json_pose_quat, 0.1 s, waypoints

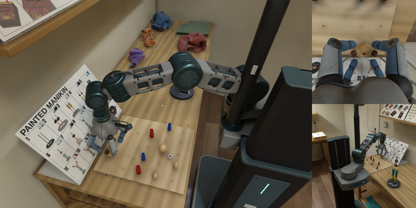R -252 624 78, 0 0 -100, -72 70 0, 66, tips 0 -43 158, 42 0 157, 0 43 158, -42 0 158. Base. Camera -670 307 758, 70 20 -68, 28 -96 0
{"arm": {"position": [-0.252, 0.624, 0.078], "rotation": [0.000, 0.389, -0.921, 0.001], "gripper": 0.066, "thumb": [0.000, -0.043, 0.158], "index": [0.042, 0.000, 0.157], "middle": [0.000, 0.043, 0.158], "ring": [-0.042, 0.000, 0.158]}, "base": [0.000, 0.000, 0.000]}

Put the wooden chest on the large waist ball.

{"arm": {"position": [-0.251, 0.623, 0.070], "rotation": [0.002, 0.390, -0.921, -0.002], "thumb": [0.000, -0.042, 0.158], "ring": [-0.043, 0.000, 0.158]}, "base": [0.000, 0.000, -0.001]}
